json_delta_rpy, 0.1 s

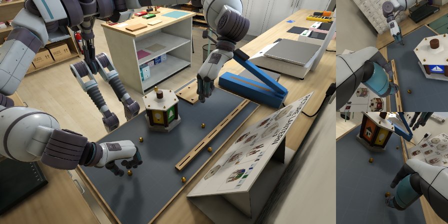R 786 -318 50, 1 2 -100, 25 97 3, 18, tips 21 30 153, 23 82 155, 9 54 93. L 839 47 188, 1 -3 -100, -19 98 -3, 16, tips 22 -32 154, 23 -83 155, 8 -54 93. Base. Camera 1161 -437 610, -57 49 -66, 70 71 -7

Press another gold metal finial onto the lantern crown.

{"right": {"position": {"x": 0.0, "y": 0.0, "z": -2.8}, "grip": 0.09, "thumb": {"thumb_x": 0.0, "thumb_y": 1.3, "thumb_z": 0.1}, "middle": {"middle_x": 0.1, "middle_y": -0.2, "middle_z": -1.0}}}
